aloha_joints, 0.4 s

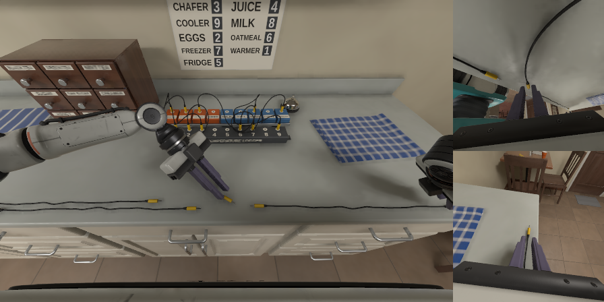R joints 97 90 -113 125 45 -104 -54, 316 -579 49, 0 -70 -71, -100 1 0, 17. L joints 73 40 -86 103 117 -65 112, 350 14 32, -36 -60 -71, 86 -51 0, 17. Torso joints 400. Base. Head 0 50. Camera 147 0 450, 64 0 -77, 0 -100 0
[1.282, 0.705, -1.499, 1.801, 2.045, -1.141, 1.946, 0.14, 1.696, 1.571, -1.978, 2.176, 0.782, -1.815, -0.942, 0.13, 0.400, 0.000, 0.000, 0.000, -0.001, 0.873]

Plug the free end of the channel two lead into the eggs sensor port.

[1.248, 0.676, -1.518, 1.795, 2.007, -1.101, 1.952, 0.14, 1.696, 1.570, -1.978, 2.174, 0.782, -1.814, -0.943, 0.13, 0.400, 0.000, 0.000, 0.000, -0.001, 0.872]
